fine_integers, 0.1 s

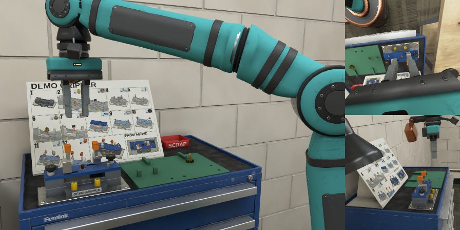R 531 379 211, -1 0 -100, 8 100 0, 26. Camera -133 594 323, 79 -58 -18, -59 -81 1
53050,37856,21053,-1234,-31311,-44,2609

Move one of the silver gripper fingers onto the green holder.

56140,33120,20915,-2056,-31338,27,2609
